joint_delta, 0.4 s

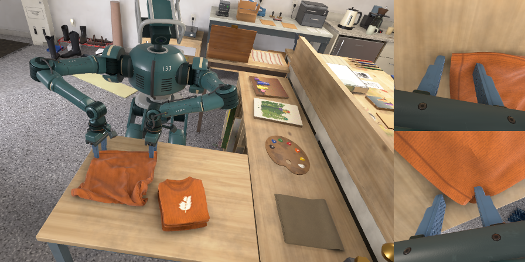R joints 102 44 -111 114 -92 74 -7, 424 -173 14, 7 -2 -100, 97 -25 7, 43. L joints 103 23 -111 114 91 -70 -6, 382 51 14, 7 -1 -100, 99 -8 7, 42. Torso joints 264. Base. Camera 1211 208 802, -79 3 -61, -6 99 12

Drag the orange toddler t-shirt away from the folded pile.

R497499499496503499496495 L498499499496501500497495
